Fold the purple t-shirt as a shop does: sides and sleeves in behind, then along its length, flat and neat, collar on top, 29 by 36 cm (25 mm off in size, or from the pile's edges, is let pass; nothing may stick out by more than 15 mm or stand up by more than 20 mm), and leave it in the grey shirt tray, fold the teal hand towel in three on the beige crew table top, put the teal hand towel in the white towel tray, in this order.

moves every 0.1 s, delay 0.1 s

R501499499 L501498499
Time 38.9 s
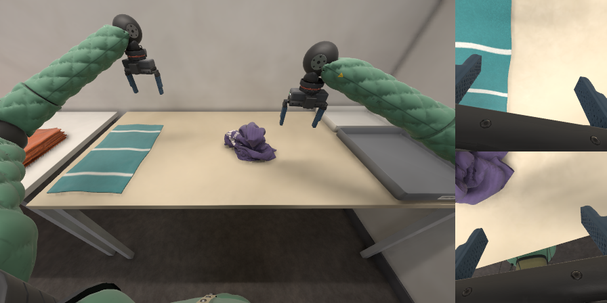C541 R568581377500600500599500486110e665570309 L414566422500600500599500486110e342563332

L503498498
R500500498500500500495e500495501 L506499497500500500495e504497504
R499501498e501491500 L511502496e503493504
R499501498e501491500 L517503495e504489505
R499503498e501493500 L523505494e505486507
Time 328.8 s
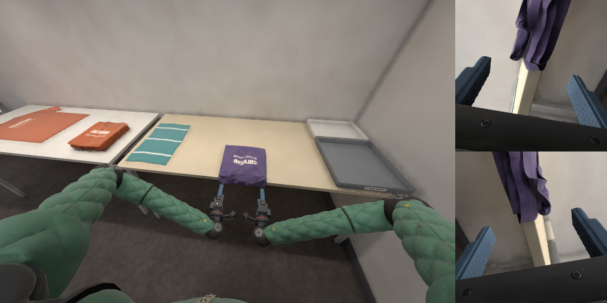C541 R548688371514501599500400501090e646621308 L494688378515499599500600501090e382620344

R501499508 L501499509
R501499511501500500505 L502499511
R502498515 L502499514
R502499517e496495507 L503499517e506496506
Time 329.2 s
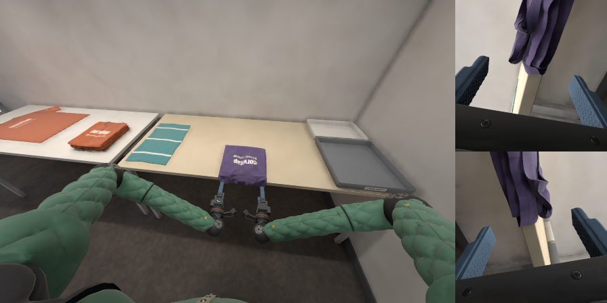C541 R548689375514500599500400500094e646621308 L495688383515499599500600501094e382620345

R502499519500500500497 L503499519e507495506
R502499519 L503499519e507495506
R503499518 L502499519500500500503e505496505
R503499517 L502498518e505497505
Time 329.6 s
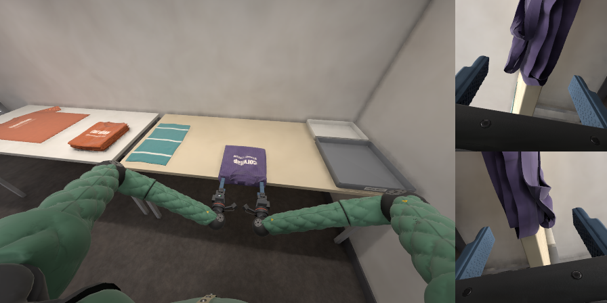C541 R550689383514500599500400500092e645619310 L496689391515499599500600501094e384618346

R502498515 L502498515e505498504
R501498513 L501498513500500500497e505498503
R501498510500500500505 L501499510e505499503
R501498508 L502498508
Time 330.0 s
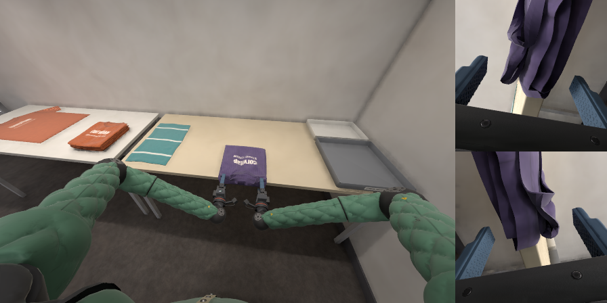C541 R550689389514500599500400500092e644618312 L496689397515499599500600501094e385617348

R501498508 L502498507
R501497507500500500497 L501496507
R501497505 L500497505
R500497503 L500497503
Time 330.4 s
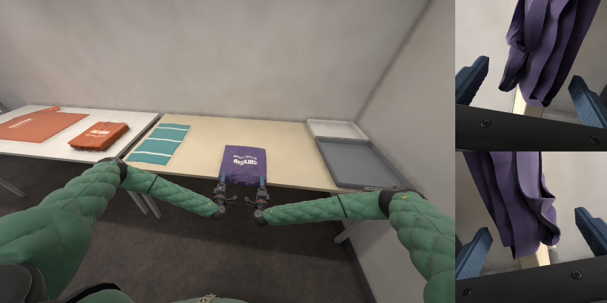C541 R551688393514500599500400500095e644617313 L497688400515499599500600501094e386616348

L501498501
hold
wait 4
R500497499 L499497498
R500495498 L499496498
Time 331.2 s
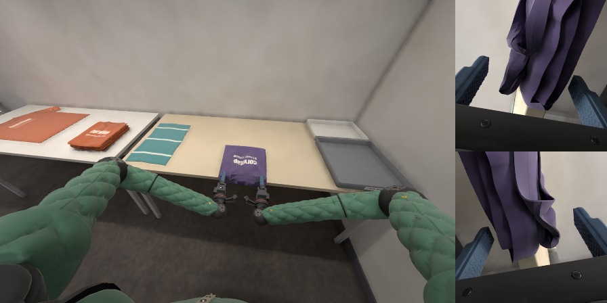C541 R551688394514500599500400500094e644616313 L497688401515499599500600501094e386616348

R500493497 L499494497
R500493497 L499494497
R499494496 L498494496
R499495494 L498495495
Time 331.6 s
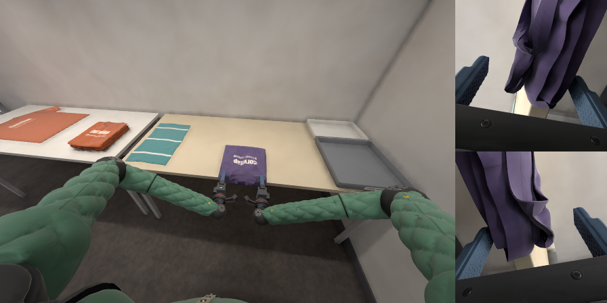C541 R551686393514500599500400500094e644616312 L497686400515500599500600500094e385615348

R499496493 L499495493
R500495493 L499495492e502499501
R499495493 L499495493e502498502
R499494493 L499494494
